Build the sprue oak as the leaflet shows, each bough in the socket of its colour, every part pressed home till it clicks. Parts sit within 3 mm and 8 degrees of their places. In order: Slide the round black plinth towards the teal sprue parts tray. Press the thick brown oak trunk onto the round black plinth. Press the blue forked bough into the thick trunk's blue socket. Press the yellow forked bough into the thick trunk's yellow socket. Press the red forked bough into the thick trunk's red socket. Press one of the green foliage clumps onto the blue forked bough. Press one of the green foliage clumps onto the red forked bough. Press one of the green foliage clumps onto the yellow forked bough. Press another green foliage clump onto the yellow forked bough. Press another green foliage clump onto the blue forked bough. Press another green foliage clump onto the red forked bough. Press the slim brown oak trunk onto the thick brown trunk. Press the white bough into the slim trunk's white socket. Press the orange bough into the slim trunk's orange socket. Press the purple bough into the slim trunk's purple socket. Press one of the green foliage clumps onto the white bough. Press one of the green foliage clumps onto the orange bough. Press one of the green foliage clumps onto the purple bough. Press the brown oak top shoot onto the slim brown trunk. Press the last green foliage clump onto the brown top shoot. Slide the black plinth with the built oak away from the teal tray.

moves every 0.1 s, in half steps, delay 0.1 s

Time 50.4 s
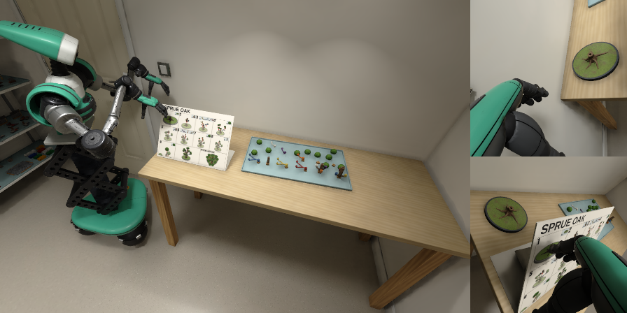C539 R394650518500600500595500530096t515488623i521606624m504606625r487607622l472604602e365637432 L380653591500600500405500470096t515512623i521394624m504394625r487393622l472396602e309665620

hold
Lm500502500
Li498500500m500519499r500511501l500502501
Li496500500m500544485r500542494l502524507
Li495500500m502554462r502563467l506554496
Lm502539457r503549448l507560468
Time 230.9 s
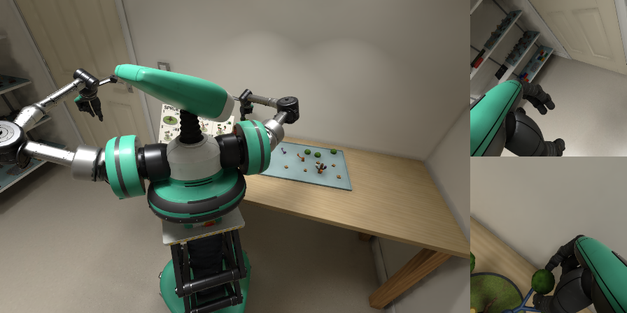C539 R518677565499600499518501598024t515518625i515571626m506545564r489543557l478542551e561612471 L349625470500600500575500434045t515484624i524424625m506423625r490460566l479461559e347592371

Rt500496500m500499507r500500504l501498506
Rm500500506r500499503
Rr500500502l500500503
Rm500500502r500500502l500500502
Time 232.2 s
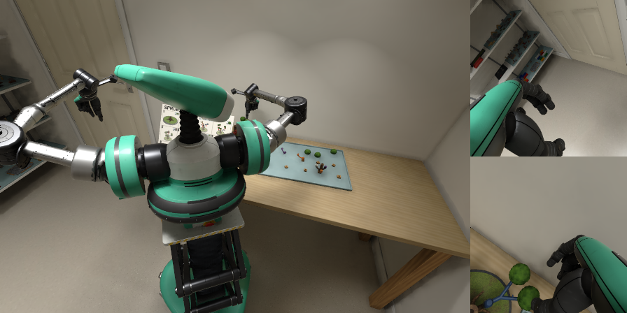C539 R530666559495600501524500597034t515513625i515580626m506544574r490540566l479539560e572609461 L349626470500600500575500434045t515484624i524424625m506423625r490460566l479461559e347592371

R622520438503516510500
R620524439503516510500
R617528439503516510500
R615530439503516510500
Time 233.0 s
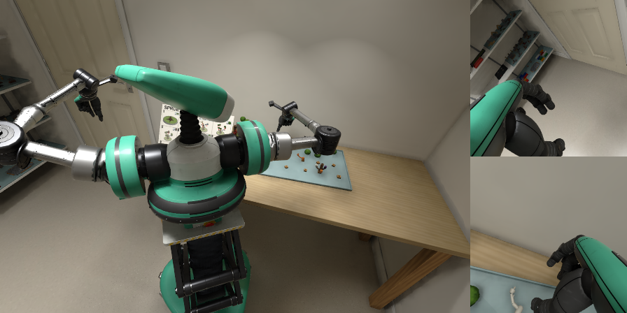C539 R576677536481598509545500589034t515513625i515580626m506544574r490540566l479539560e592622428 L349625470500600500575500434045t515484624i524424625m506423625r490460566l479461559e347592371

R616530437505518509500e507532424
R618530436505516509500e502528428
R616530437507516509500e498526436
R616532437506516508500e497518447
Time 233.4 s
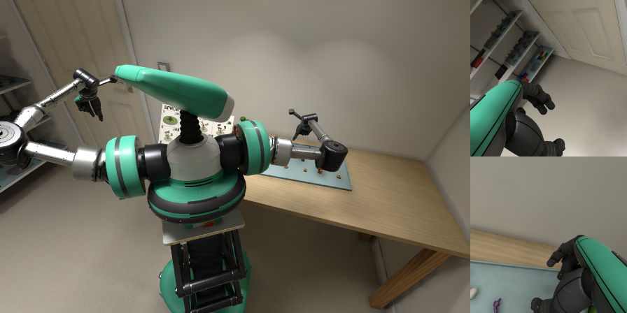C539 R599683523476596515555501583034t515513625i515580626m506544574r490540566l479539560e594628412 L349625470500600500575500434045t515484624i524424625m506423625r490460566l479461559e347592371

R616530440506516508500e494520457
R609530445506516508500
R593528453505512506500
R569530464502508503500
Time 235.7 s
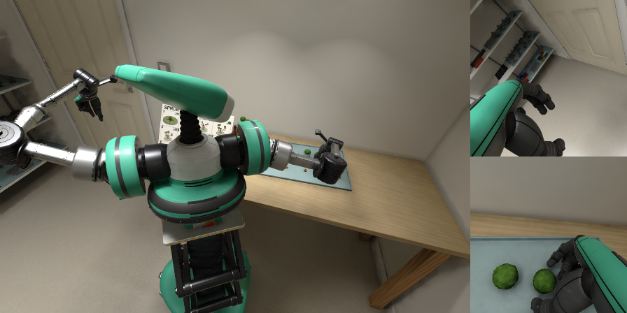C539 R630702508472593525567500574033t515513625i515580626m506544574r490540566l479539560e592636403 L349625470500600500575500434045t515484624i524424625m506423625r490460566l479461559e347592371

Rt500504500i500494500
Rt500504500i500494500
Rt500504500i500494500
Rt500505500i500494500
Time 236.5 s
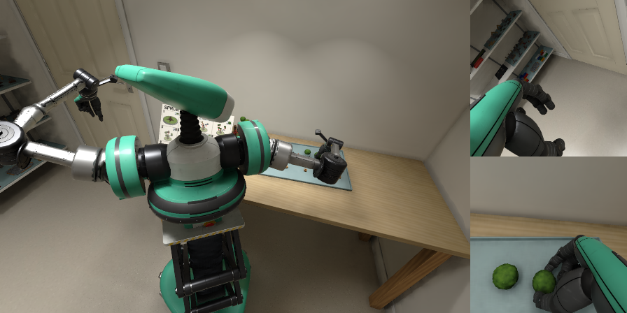C539 R630702508472593525567500574020t515521625i515569626m506544574r490540566l479539560e592636403 L349625470500600500575500434045t515484624i524424625m506423625r490460566l479461559e347592371

Rt501515497i502485496
Rt501515497m500500497r500500497l501500497
Rm500500497r500500497l501501498
Rm500500497l501501498
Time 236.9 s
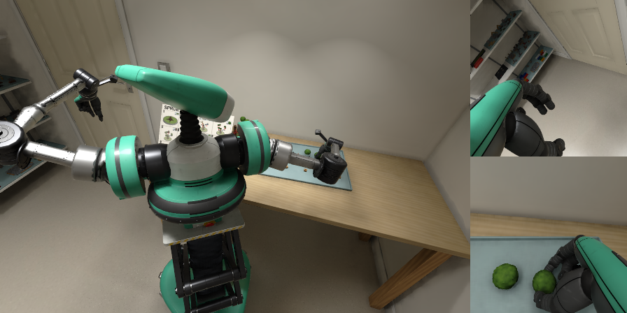C539 R630702508472593525567500574018t515522624i516567625m507544571r490540563l479539557e592636403 L349625470500600500575500434045t515484624i524424625m506423625r490460566l479461559e347592371

Rm500500497r500501497l500500498
hold
R500496500t501513497i501487496m500500497r500501497l500500498
R499480498t501511498i501490497m500500497l500501498
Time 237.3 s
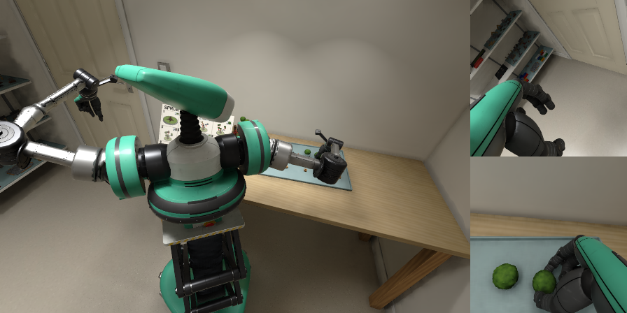C539 R630702508472593525567500574018t515522624i515567625m507544567r490541559l479540554e592636403 L349625470500600500575500434045t515484624i524424625m506423625r490460566l479461559e347592371

R494460499t501509498i501491498m500500497r500501498
R472438504500494500500i501492498m500501498l500501499e501488482
R446426509500488500500t500508499i501493499r500501499l500501499e501490482
R413432515500484500500t500507499e500490480
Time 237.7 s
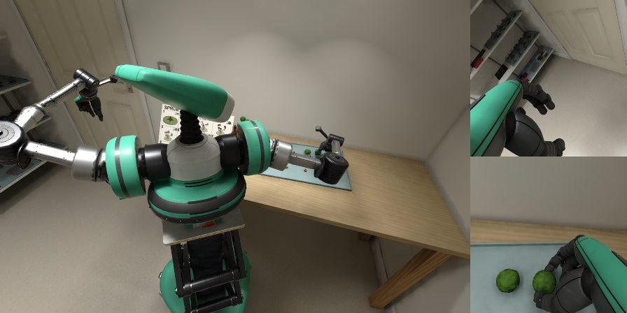C539 R626693508472593524565500576019t516522624i515567625m507545563r490542557l478541552e592634400 L349625470499600500575500434045t515484624i524424625m506423625r490460566l479461559e347592371

R386444520500480500500m500500501r500501500e499492483
R372456524498478501500t500506499i501493498r500500501l501500501e500492490
R369466524498476501500e502492503
R367470525500476503500m500500501e504488512
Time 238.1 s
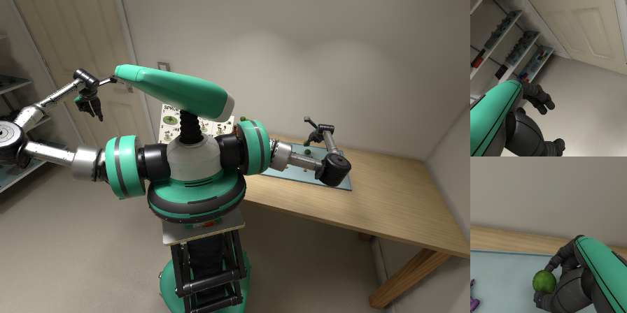C539 R603682512469593520554500584019t515522624i515568625m507545564r490542557l478542552e592632398 L349625470500600500575500434045t515484624i524424625m506423625r490460566l479461559e347592371

R366474523500474503500i501494499r500500501e505492519
R364472524501474502500m500500501l500499501e505492529
R363474523500474500500e505492539
R364472524500474500500e506488546
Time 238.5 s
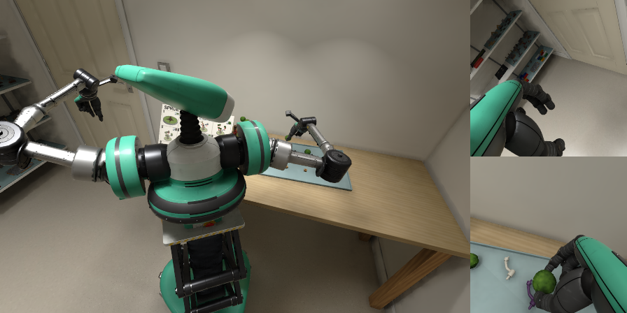C539 R575676516466593514538500592019t515522624i515568625m507545565r490542558l478541553e593630403 L349625470499600500575500434045t515484624i524424625m506423625r490460566l479461559e347592371

R368476522498474501500e504486558
R368474522500476503500e502480567
R366472523501476502500e500476571
R366472523500476500500e494474581
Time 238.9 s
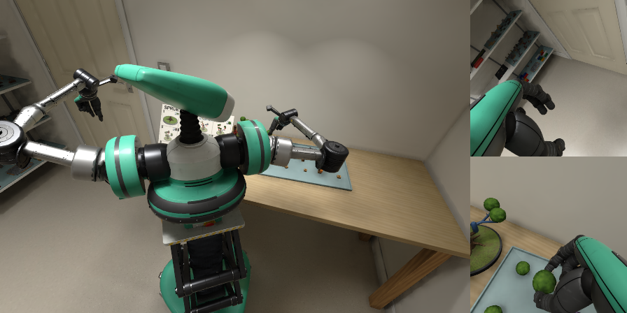C539 R551672520464593508524500597019t515522624i515568625m507545565r490542558l478541553e594627412 L349626470499600500575500434045t515484624i524424625m506423625r490460566l479461559e347592371

R366474523500476500500
R366476523500476500500
R368484522501478502500
R384500520501482502500
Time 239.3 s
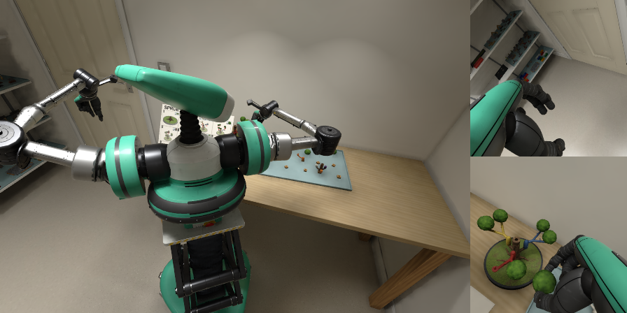C539 R523666525463593502507500600019t515522624i515568625m507545565r490542558l478541553e591621430 L349625470499600500575500434045t515484624i524424625m506423625r490460566l479461559e347592371

R407516517501486502500
R443530511500490500500
R474536505500494500500
R496524501
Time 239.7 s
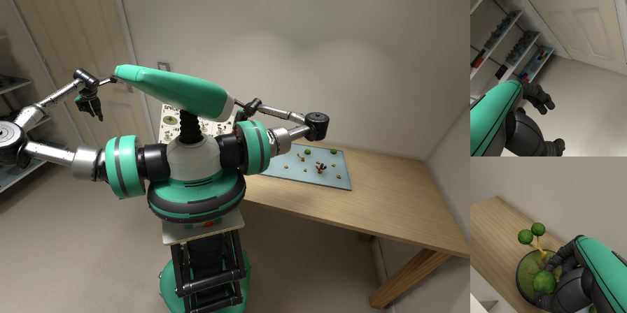C539 R504669528463593498496501600019t515522624i515568625m507545565r490542558l478541553e585616445 L349626470500600500575500434045t515484624i524424625m506423625r490460566l479461559e347592371

R502508499501500502500
Rt501506499m500499501
hold
R501500502t501508498i501492498r500500501
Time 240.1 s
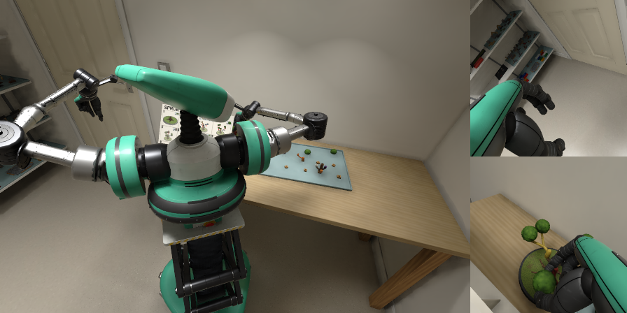C539 R503672528463593498495500600019t515522624i515568625m507544565r490542558l478541553e584616446 L349625470499600500575500434045t515484624i524424625m506423625r490460566l479461559e347592371

R501502502t501512497i502488497r499500500
R501506502t501514497i502485496m500501498r500500499l500501499
R502508499t501514497r500501498
R500510500m500501498r500501498l500501498
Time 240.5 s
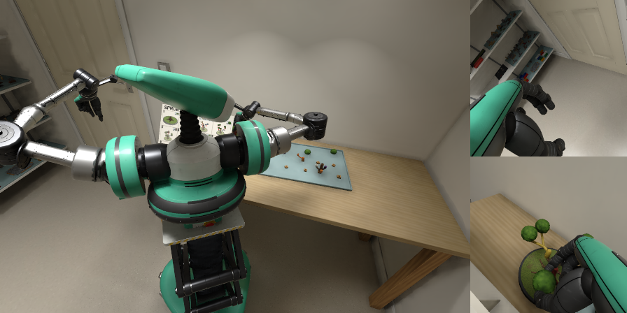C539 R503673528463593498495500600018t516523624i515567625m507544565r490542558l478541553e584617446 L349625470500600500575500434045t515484624i524424625m506423625r490460566l479461559e347592371

R500510500
R500510500
R500510500
R500510500
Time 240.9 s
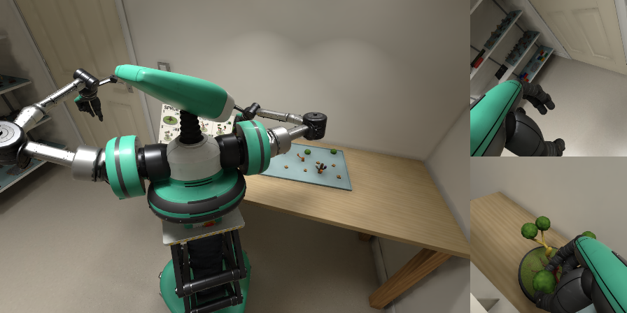C539 R503675528463593498495500600018t516523624i515567625m507545564r490543556l478542551e584617447 L349625470500600500575500434045t515484624i524424625m506423625r490460566l479461559e347592371

R500510500
R499510498
R499508498
hold
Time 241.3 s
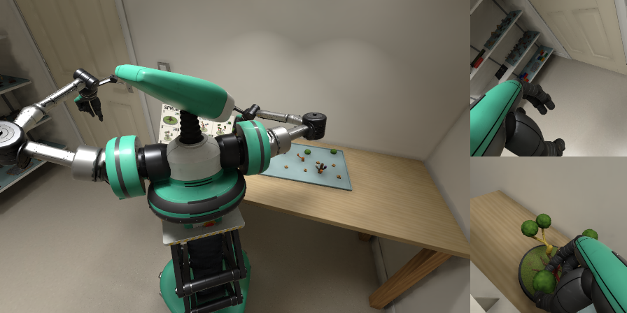C539 R503677528463593498495500600018t516523624i515567625m507545564r490543556l478542551e584617447 L349625470500600500575500434045t515484624i524424625m506423625r490460566l479461559e347592371

hold
R500500500
R500498500
R500498500
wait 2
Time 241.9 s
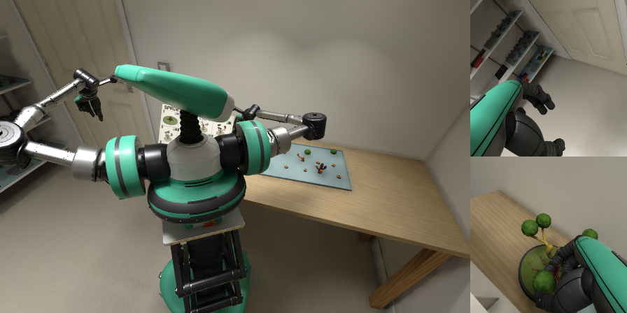C539 R503677528463593498495500600018t516523624i515567625m507545564r490543556l478542551e584617447 L349625470500600500575500434045t515484624i524424625m506423625r490460566l479461559e347592371

R500498500
R500496500
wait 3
Rt500507499i501493499
R499498498t501500500i500499500
Rt500499500i500501500
R500496500t500499500i500501500
R500482500t500498500i500502500
R503462498500502500500t500497500i500502500
R526446485500516497500t500494500i500507500m500499504r500499502l501498502
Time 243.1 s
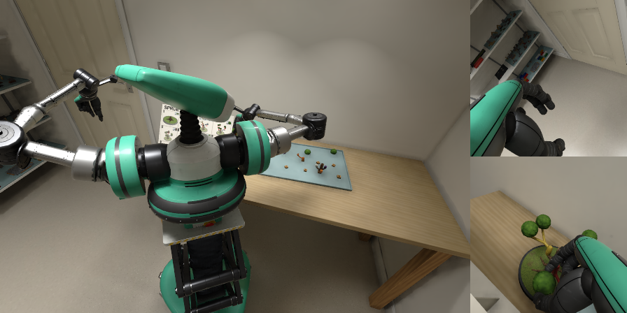C539 R503675528463593498495500600022t515520624i515569626m507545564r490543556l478542551e584617447 L349625470500600500575500434045t515484624i524424625m506423625r490460566l479461559e347592371

R558444470499532493500t500497500i500507500m500500506r500497504l500499503
R590462456498546491500m500500506r500498506l501498506
R611484444498554491500m499500506l500500504
R622504438497558490500m499499505l500500502e526536406
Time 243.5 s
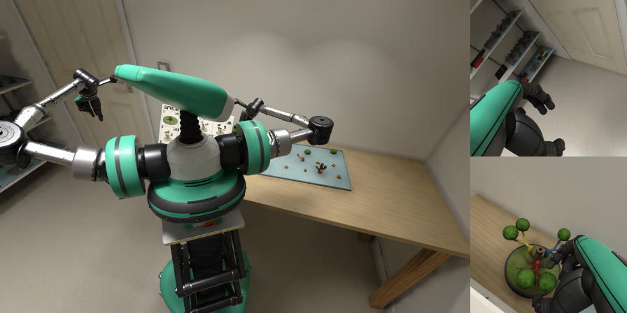C539 R516665522467594506519500598029t515516624i515577626m507544570r490540562l479540556e591620432 L349626470500600500575500434045t515484624i524424625m506423625r490460566l479461559e347592371

R622514438494560489500m500499503r500500502l500500502e518538412
R622518438491564489500r500500502e511534423
R625518439491566489500r500500502e506524427
R625522439491566489500r500500502l501500501e502518435
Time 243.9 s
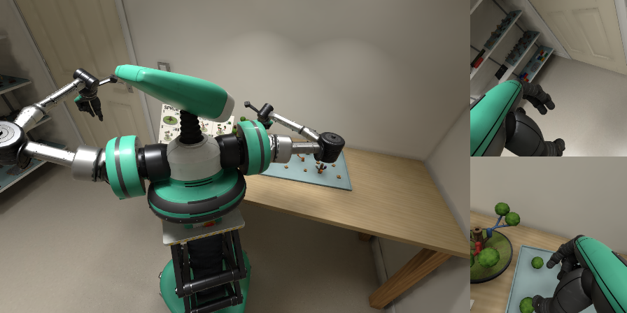C539 R542667510478596515559500581029t515516624i515577626m506543574r490541564l478540558e594627415 L349625470500600500575500434045t515484624i524424625m506423625r490460566l479461559e347592371

R623520443490566490500e499512447
R621522444488568491500e498512458
R622522445487568493500e497510467
R623524443485568494500l500499501
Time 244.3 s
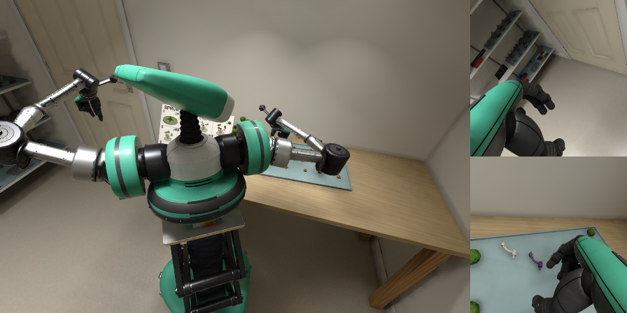C539 R564671500490598517586500551029t515516624i515577626m506543574r490541566l479540559e594629406 L349625470500600500575500434045t515484624i524424625m506423625r490460566l479461559e347592371

R624520444486568495500
R625518443488566497500e501480482
R624520441488564497500e501468484
R624520441487562500500e501466489
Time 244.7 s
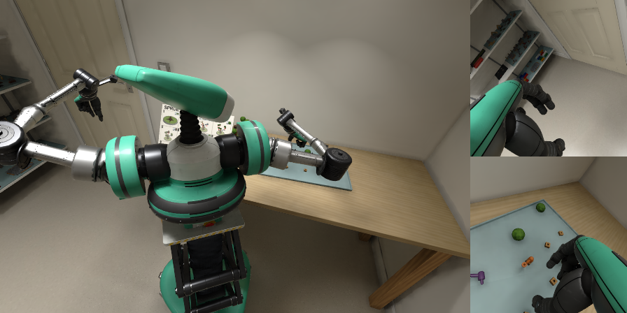C539 R589675488498599511600501506029t515516624i515577626m506543574r490540566l479539560e593628400 L349625470500600500575500434045t515484624i524424625m506423625r490460566l479461559e347592371

R622518445487558500500e503468500
R609522451490550500500
R590520460493540501500
R561526470496528501500
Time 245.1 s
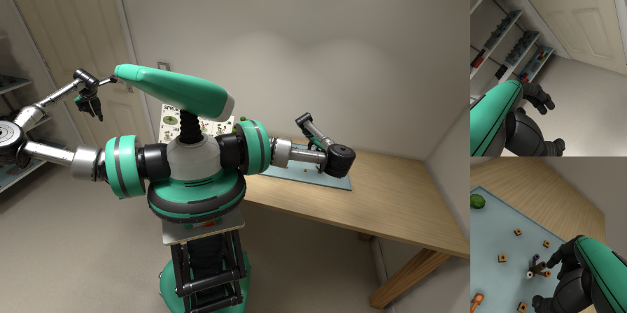C539 R616680476500600502593500463029t515516624i515577626m506543574r490540566l479539560e594622399 L349625470500600500575500434045t515484624i524424625m506423625r490460566l479461559e347592371

R535528483497518500500
R514520492497510500500
hold
hold
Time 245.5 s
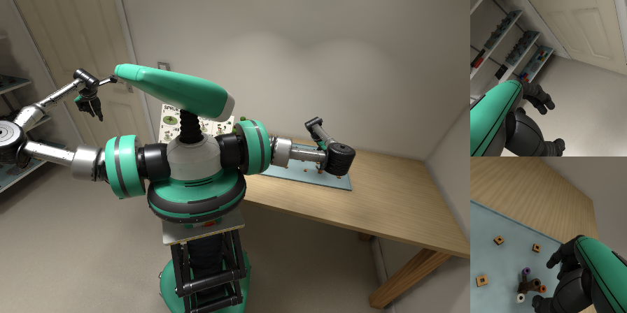C539 R623684472500600500588500453029t515516624i515577626m506543574r490540566l479539560e594622400 L349625470500600500575500434045t515484624i524424625m506423625r490460566l479461559e347592371

R500498500
R500502500t499503500i500496500
R500514500t499505500i500494500
R500526503502502499500t500505500e500508510
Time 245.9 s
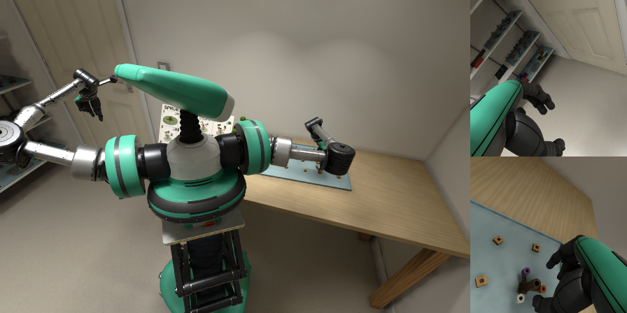C539 R623685472500600500588500452026t515518624i515575626m506543574r490540566l479539560e594622401 L349625470500600500575500434045t515484624i524424625m506423625r490460566l479461559e347592371

R500532503i500496500e500510510
R501530502500502500500t501511498i501488497m500500498r500500498l500501498
R500520500t500501500i500497500m500500501r500499500l500501500
R499514498i500503500m500500501
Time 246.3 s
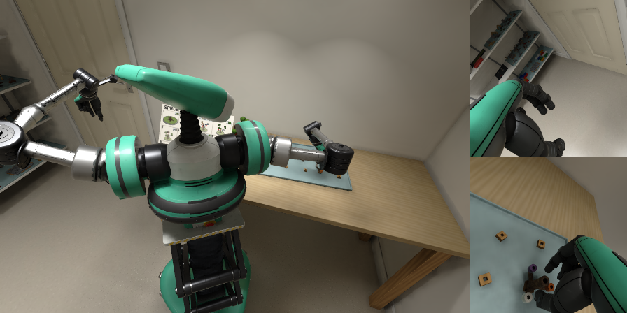C539 R623691473500600500587500451012t515527623i515565624m507543573r490540565l479539559e594623402 L349625470500600500575500434045t515484624i524424625m506423625r490460566l479461559e347592371

R499508498r500500501l500500501
hold
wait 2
R501498502t500506500i500496500
hold
